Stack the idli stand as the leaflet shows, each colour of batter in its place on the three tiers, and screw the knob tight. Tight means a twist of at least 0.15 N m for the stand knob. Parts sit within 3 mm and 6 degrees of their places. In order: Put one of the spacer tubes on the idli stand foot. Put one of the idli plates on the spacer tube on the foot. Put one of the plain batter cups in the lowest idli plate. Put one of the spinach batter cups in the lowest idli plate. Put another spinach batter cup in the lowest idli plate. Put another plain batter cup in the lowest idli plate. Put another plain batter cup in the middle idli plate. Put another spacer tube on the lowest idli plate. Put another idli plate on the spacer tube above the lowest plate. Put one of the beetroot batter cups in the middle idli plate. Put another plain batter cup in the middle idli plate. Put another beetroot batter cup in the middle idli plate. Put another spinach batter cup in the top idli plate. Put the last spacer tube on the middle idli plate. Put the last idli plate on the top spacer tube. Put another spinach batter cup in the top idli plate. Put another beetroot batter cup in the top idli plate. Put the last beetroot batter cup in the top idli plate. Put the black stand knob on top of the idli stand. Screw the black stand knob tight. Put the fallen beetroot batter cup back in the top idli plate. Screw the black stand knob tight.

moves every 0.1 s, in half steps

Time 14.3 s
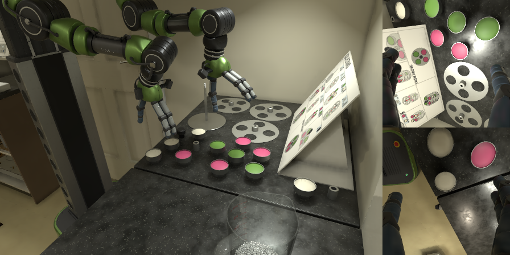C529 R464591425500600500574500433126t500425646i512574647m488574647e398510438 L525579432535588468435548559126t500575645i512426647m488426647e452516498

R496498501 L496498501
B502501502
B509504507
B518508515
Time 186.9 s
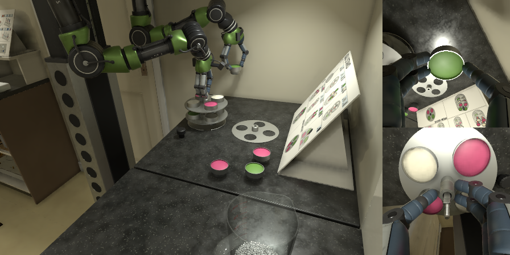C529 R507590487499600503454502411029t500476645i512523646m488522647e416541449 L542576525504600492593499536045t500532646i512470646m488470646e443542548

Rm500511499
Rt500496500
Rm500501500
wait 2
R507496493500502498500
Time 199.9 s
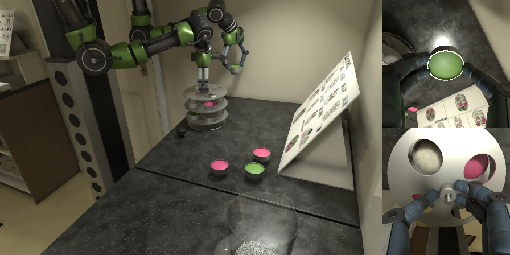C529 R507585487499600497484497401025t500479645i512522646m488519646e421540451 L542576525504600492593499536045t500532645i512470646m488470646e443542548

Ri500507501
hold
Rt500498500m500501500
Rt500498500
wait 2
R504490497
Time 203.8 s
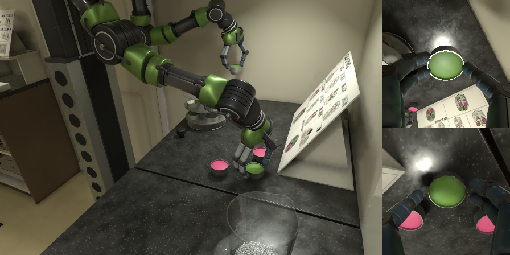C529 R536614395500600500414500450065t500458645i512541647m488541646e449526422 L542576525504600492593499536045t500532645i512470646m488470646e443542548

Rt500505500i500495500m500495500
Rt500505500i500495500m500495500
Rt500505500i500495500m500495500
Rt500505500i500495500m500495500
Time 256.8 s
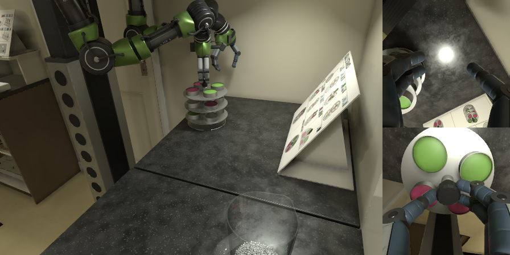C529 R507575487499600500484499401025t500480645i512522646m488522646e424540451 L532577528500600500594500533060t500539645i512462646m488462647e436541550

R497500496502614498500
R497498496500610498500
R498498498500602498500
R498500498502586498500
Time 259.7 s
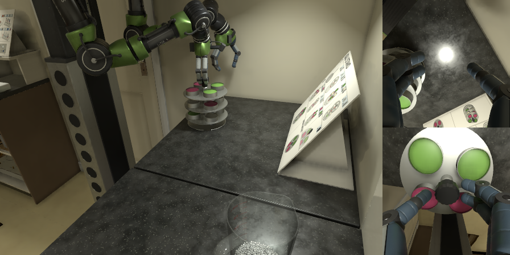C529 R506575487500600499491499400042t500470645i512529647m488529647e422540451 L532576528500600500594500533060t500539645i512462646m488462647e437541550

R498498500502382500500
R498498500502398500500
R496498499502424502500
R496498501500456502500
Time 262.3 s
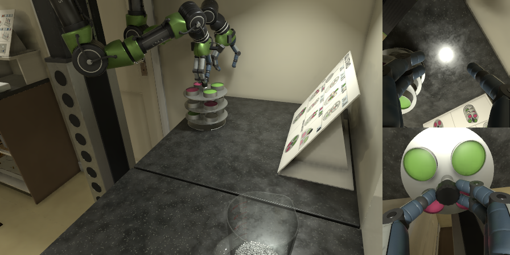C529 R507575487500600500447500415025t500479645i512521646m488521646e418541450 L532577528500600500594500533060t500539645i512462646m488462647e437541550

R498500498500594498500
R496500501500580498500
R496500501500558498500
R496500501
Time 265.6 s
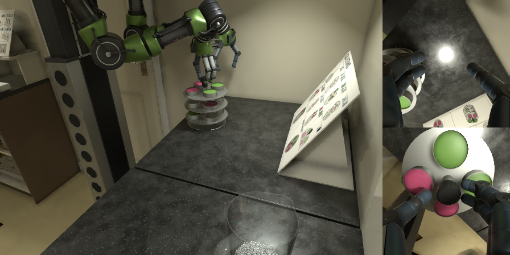C529 R506575487500600500549500413042t500470645i512529647m488529646e432537453 L532577528500600500594500533060t500539645i512462646m488462647e436541550

Rt500504500i500495500m500496500
Ri500495500
Rt500504500i500495500m500496500
Rt500504500i500495500m500496500
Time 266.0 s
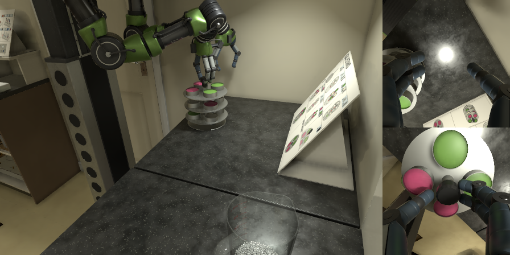C529 R506575487500600500549500413033t500474645i512524647m488525646e432537453 L532576528500600500594500533060t500539645i512462646m488462647e436541550

Ri500498500m500496501
Rt500504501i500501500m500496501
Rt500504501i500501500m500501500
R496498501500502500500t500501500i500497499m500498499
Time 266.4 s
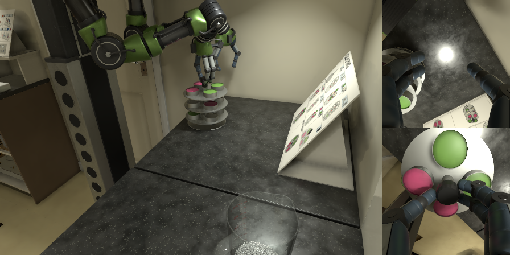C529 R506575487500600500549500413029t500478646i512524647m488524647e432537453 L532576528500600500594500533060t500539645i512462646m488462647e436541550

R498500500500518500500t500505498i500493499m500493498
R498500500500538500500t500509496i500489497m500488497
R498500500500562500500m500489497
R498500500500580500500t500507498i500493498m500492498
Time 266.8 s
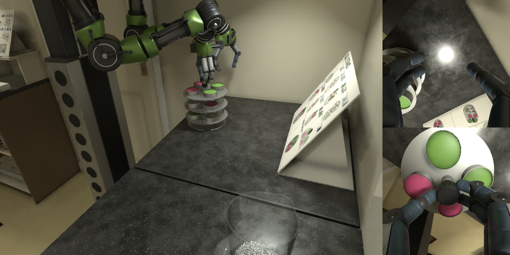C529 R507575487500600499527500404026t500479645i512522646m488522647e430538452 L532577528500600500594500533060t500539645i512462646m488462647e436541550

R498500500502596498500t500507497
R498500500502606498500t500509497i500492498m500491497
R498500500502612498500t500510496m500490497
R498500500502614500500t500511496i500491497
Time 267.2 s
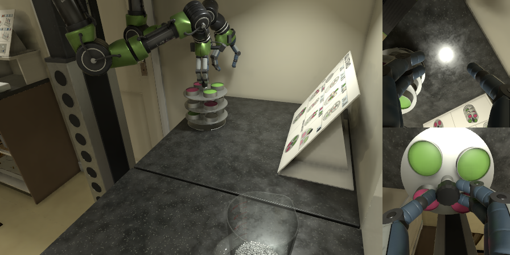C529 R507576487500600500468499405026t500479644i512522646m488521646e421540450 L532576528500600500594500533060t500539645i512462646m488462647e436541550

R498500500502610498500
R498498500500602498500
R496498499500586498500
R496498499500570498500
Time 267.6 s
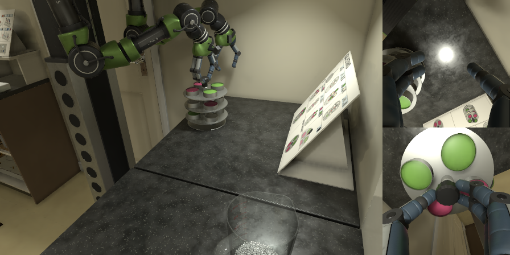C529 R507576486499600500423500436026t500478644i512521646m488521646e415542450 L532577528500600500594500533060t500539645i512462646m488462647e436541550

R496498501502544498500
R496498501500524498500
hold
hold
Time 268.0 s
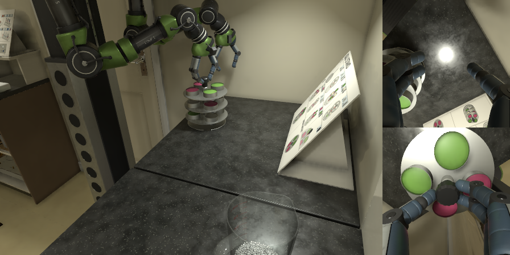C529 R507576486500600500414500448026t500478644i512521646m488521646e413542450 L532576528500600500594500533060t500539645i512462646m488462647e437541550

R496498501500500500500
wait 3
Rt500506498i500496499m500495499
Rt500501500i500499500m500499500
Rt500499500i500502500m500502500
Rt500497500i500503500m500503500
Rt500497500i500504500m500504500
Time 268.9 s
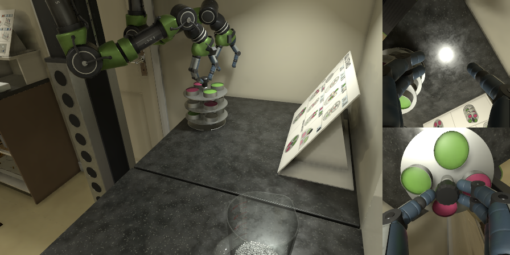C529 R507575487500600500414500448031t500476645i512524646m488523647e413542450 L532576528500600500594500533060t500539645i512462646m488462647e436541550

Rt500495500i500505500m500506500
hold
Rt500496500i500503500
hold
Rt500499501
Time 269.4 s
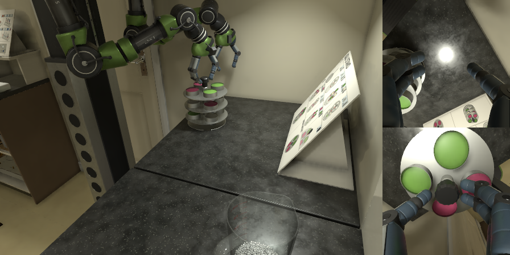C529 R507575487500600500414500448041t500470645i512528646m488529647e413542450 L532576528500600500594500533060t500539645i512462646m488462647e437541550

R498498500500486500500
R498498500500464500500
R498498500500434500500
R496498501500408500500
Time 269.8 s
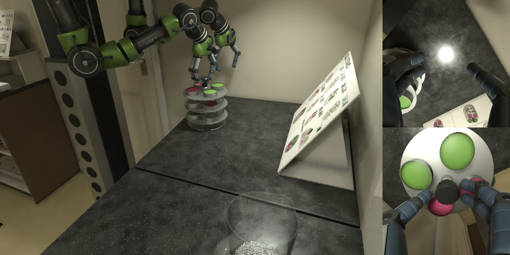C529 R507575487500600500429500430041t500470646i512528646m488529647e414542450 L532576528500600500594500533060t500539645i512462646m488462647e437541550

R496500501500388500500
R498498500500374500500
R498498500502368500500
R498496500502370500500
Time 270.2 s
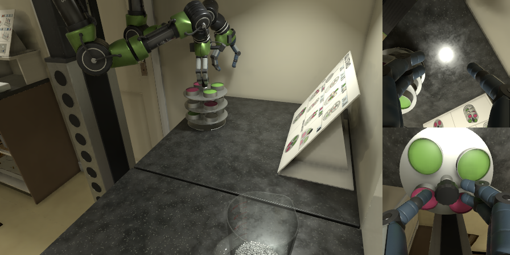C529 R507576487500600499491499400041t500470646i512528646m488529647e422540451 L532576528500600500594500533060t500539645i512462646m488462647e437541550

R498498500502382500500
R496498501502398500500
R496498501502424502500
R496498501500456502500
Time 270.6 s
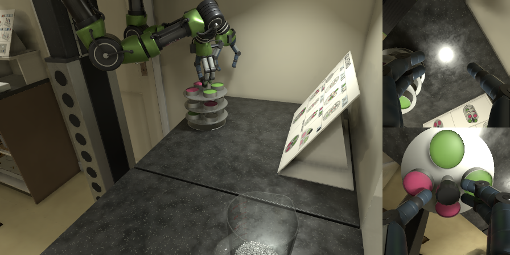C529 R506575487501600500544500410041t500470646i512528646m488529647e431538452 L532577528500600500594500533060t500539645i512462646m488462647e436541550

hold
hold
R498498500500498500500t500506500i500495500m500495500
hold
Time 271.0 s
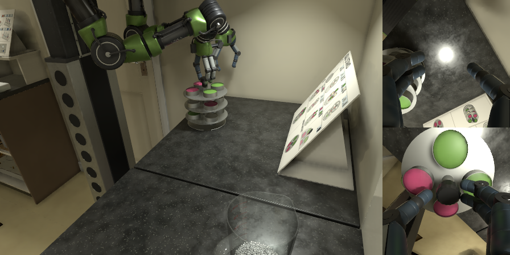C529 R506575487500600500549500413037t500473646i512527646m488527647e432537453 L532576528500600500594500533060t500539645i512462646m488462647e436541550

Rt500506500m500495500
Rt500506500i500495500m500495500
Rt500506500i500495500m500495500
Rt500506500i500501500m500500499
Rt500504498i500498499m500497499
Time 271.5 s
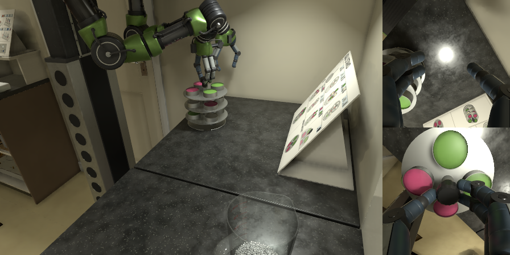C529 R506575487500600500549500413028t500479646i512524647m488524647e432537453 L532576528500600500594500533060t500539645i512462646m488462647e436541550

Rt500508497i500494498m500493498
R498500498t500512495i500489497m500489497
Rt500512495i500488497m500488497
R498500498500510500500t500512495
R498500498500528500500
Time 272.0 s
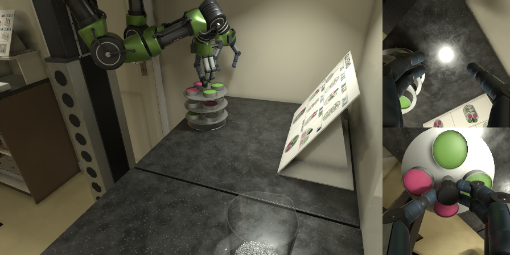C529 R507576487500600500547500412025t500480645i512522646m488522646e432537453 L532577528500600500594500533060t500539645i512462646m488462647e436541550

R498500498500550500500i500490497
R498500498500570500500
R498500498500588500500
R498500498502602500500
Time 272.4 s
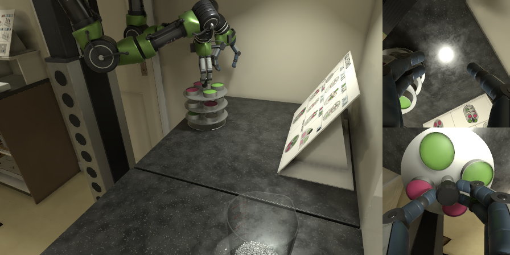C529 R507576487500600499508499400025t500480645i512522646m488522646e427539451 L532577528500600500594500533060t500539645i512462646m488462647e436541550

R498500498502610498500
R498500498502616498500
R498500498500612498500
R496500499502606498500
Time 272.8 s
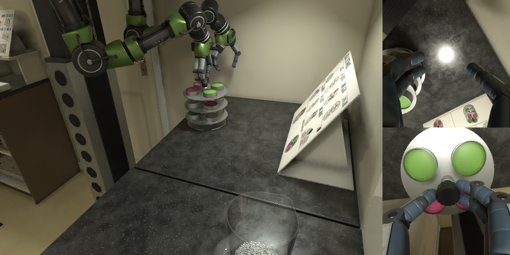C529 R507576487499600499447499415025t500479645i512522646m488522646e418541450 L532577528500600500594500533060t500539645i512462646m488462647e437541550

R496500499502594498500
R496500499502580498500
R496500501500558498500
R496500501500534498500
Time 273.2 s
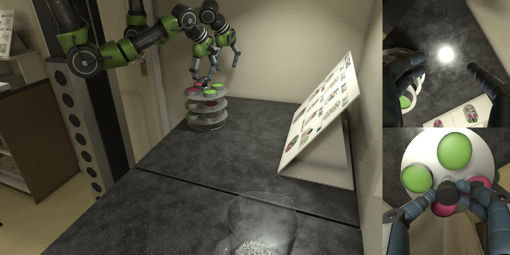C529 R507576486500600500417500445025t500479645i512522646m488521646e413542450 L532577528500600500594500533060t500539645i512462646m488462647e437541550

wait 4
Rt500510497i500494498m500493498
Rt500503499i500498499m500498499
Rt500499500i500501500m500501500
Rt500498500i500502500m500502500
Rt500497500i500503500m500503500
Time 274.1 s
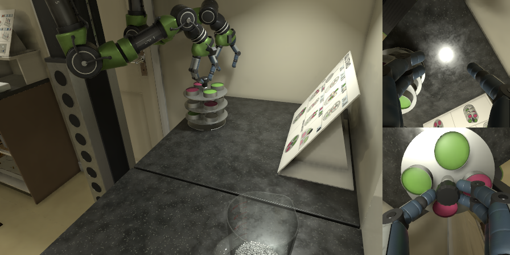C529 R507576486501600500414501448029t500477645i512523646m488523646e413542450 L532576528500600500594500533060t500539645i512462646m488462647e436541550

Rt500496500i500504500m500504500
Rt500493500i500506500m500505500
Ri500504500
Rt500497500
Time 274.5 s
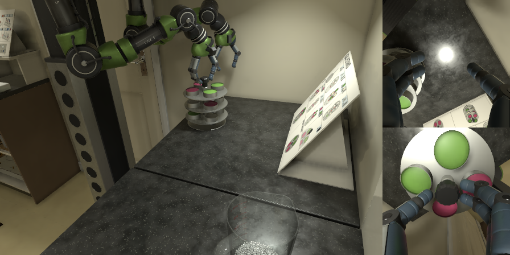C529 R507576487501600500414501448040t500471645i512528646m488528646e413542450 L532576528500600500594500533060t500539645i512462646m488462647e437541550

Rt500499500
R498498500500496500500
R498498500500476500500
R496498501500450500500
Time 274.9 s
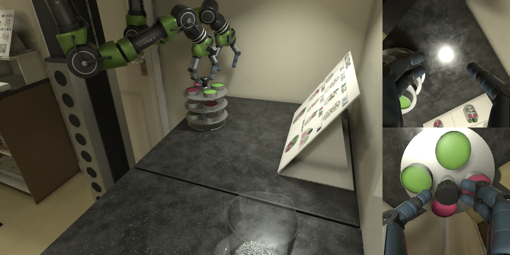C529 R507576487500600500418500442042t500470645i512529646m488528646e413542450 L532576528500600500594500533060t500539645i512462646m488462647e437541550

R496498501500420500500
R496498501500398500500
R498496500500380500500
R498496500500370500500
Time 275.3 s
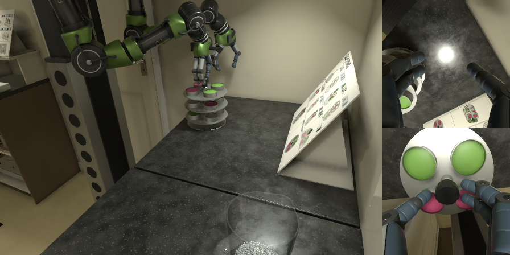C529 R507576487500600499463499407042t500470645i512529646m488529646e418541450 L532576528500600500594500533060t500539645i512462646m488462647e437541550

R498496500502368500500
R496498503502374500500
R496498501502390502500
R496498501500408502500
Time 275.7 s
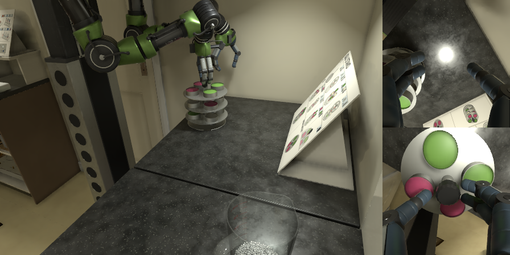C529 R506576487501600500531500405042t500470645i512529646m488529646e428539452 L532577528500600500594500533060t500539645i512462646m488462647e437541550

R498496500500440502500
hold
hold
Rt500504500i500497500m500496500
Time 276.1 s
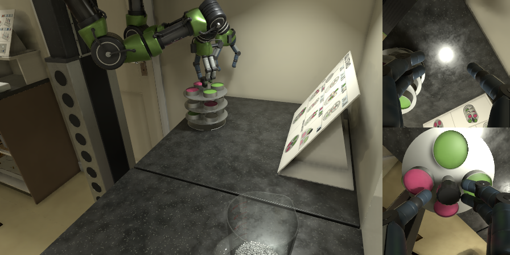C529 R506575487500600500549500413041t500470645i512529646m488528646e432537453 L532576528500600500594500533060t500539645i512462646m488462647e436541550

Ri500496500m500495500
Rt500505500
Rt500504500i500496500m500495500
Rt500504500i500496500m500495500
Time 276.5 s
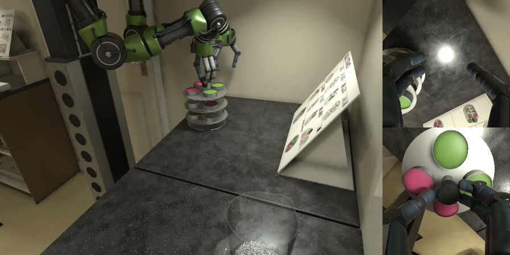C529 R506575487500600500549500413031t500476645i512525646m488524647e433537453 L532576528500600500594500533060t500539645i512462646m488462647e436541550

Rt500504500m500501500
Rt500504500i500501500m500501500
Rt500502500
Rt500504499i500497500m500495499
Rt500507498i500493499m500491498
R498500498500502500500t500510496i500490498m500489497
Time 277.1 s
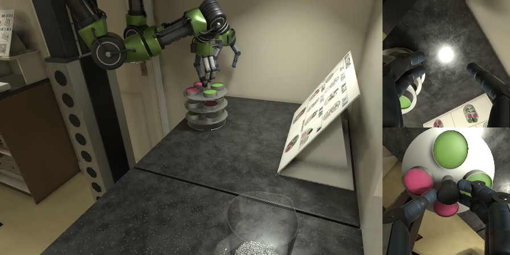C529 R506575487500600500549500413027t500479645i512523646m488523647e433537453 L532576528500600500594500533060t500539645i512462646m488462647e436541550

R496500499500518500500
R496500501500538500500t500511496i500491497m500489497
R498500500500560498500
R498500498500580498500t500511496i500491497m500489497
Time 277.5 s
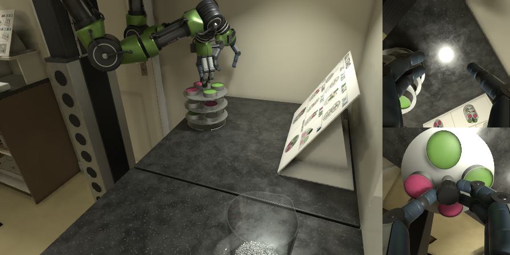C529 R507576487500600499528499404025t500480645i512522646m488522646e430538452 L532577528500600500594500533060t500539645i512462646m488462647e436541550

R498500498502596500500
R498500498502606500500t500512496i500491498
R496500499502612500500
R496500499500614498500
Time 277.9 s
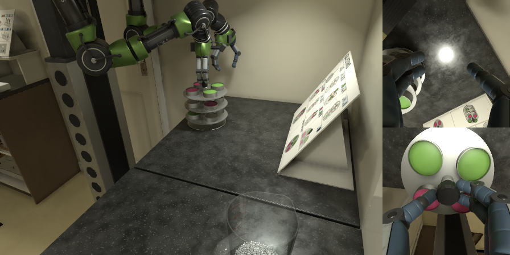C529 R507576487499600500469499405025t500479645i512522646m488522646e421540451 L532577528500600500594500533060t500539645i512462646m488462647e436541550

R496500499500610498500
R496500499502602498500
R494500499502588498500
R494500499502570498500
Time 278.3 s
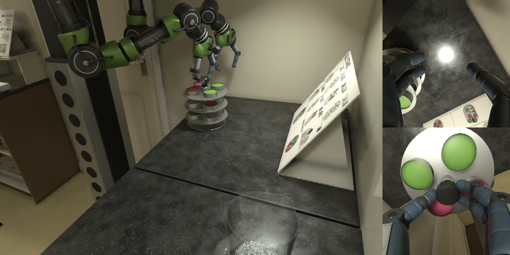C529 R507575487500600500423500436025t500479645i512522646m488521646e414542450 L532577528500600500594500533060t500539645i512462646m488462647e437541550

R494500501500546498500
hold
hold
hold
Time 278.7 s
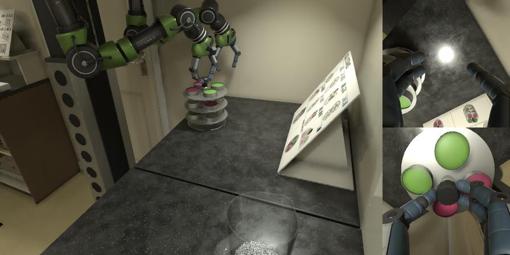C529 R507575486501600500414501448025t500479645i512522646m488521646e413542450 L532577528500600500594500533060t500539645i512462646m488462647e436541550

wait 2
Rt500506498i500496499m500495499
Rt500499500i500499500m500499500
Rt500499500i500502500m500502500
R494500501t500498500i500503500m500503500
Rt500497500i500504500m500504500
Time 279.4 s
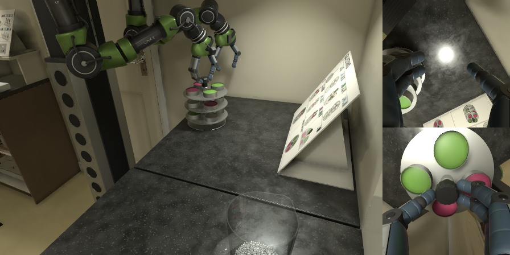C529 R507576487501600500414501448031t500476645i512524646m488523646e413542450 L532576528500600500594500533060t500539645i512462646m488462647e436541550

Rt500494500i500506500m500506500
Rt500494500i500504500
hold
Rt500498500i500501500
hold
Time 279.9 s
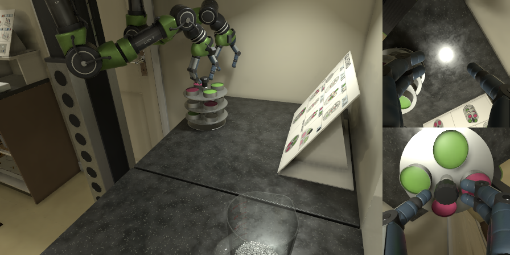C529 R507576487500600500414500448042t500470645i512528646m488529646e412542450 L532576528500600500594500533060t500539645i512462646m488462647e437541550

R498498500500486500500
R498498500500464500500
R498498500500434500500
R498498500500408500500
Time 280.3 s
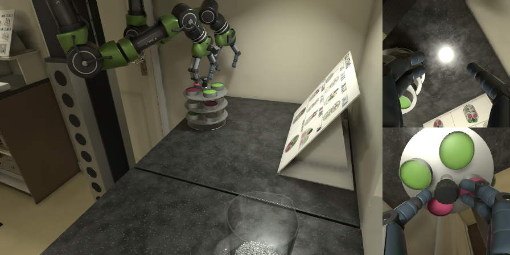C529 R507576487500600500429500430042t500470645i512529646m488529646e414542450 L532576528500600500594500533060t500539645i512462646m488462647e437541550

R496498501500388500500
R498498500500374500500
R498498500502368500500
R498498500502370500500
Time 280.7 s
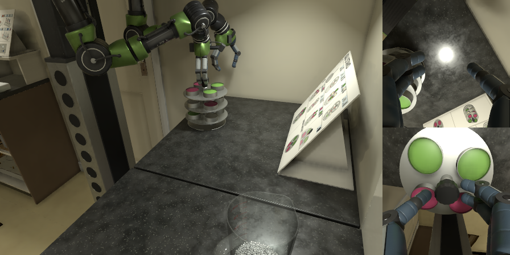C529 R506576487500600499491499400042t500470645i512529646m488529646e421540451 L532576528500600500594500533060t500539645i512462646m488462647e437541550

R498498500502382502500
R498496500502398502500
R496496501500424502500
R496498501500456500500
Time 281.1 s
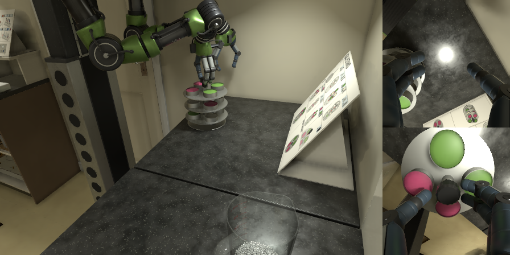C529 R506575487500600500544500410042t500470645i512529646m488529646e431538452 L532577528500600500594500533060t500539645i512462646m488462647e436541550

R496498501500480500500
hold
Rt500504500i500495500m500495500
hold
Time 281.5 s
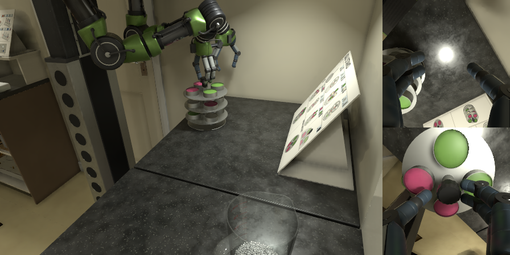C529 R506575487500600500549500413038t500471645i512527646m488527646e432537453 L532576528500600500594500533060t500539645i512462646m488462647e436541550

Rt500504500
Rt500504500i500495500m500495500
Rt500504500i500501500m500495500
Rt500504500i500501500m500500501
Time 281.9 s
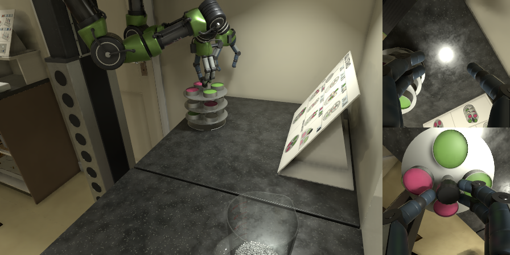C529 R506575487500600500549500413031t500476645i512525647m488523647e432537453 L532577528500600500594500533060t500539645i512462646m488462647e436541550

Rt500504500m500501500
Rt500504500
Rt500504500
Rt500501500i500498500m500496499
Rt500505498i500494499m500492498
Rt500510496i500490498m500488497
R498500498500510500500t500512495i500490497m500488497
R498500500500528500500i500490497
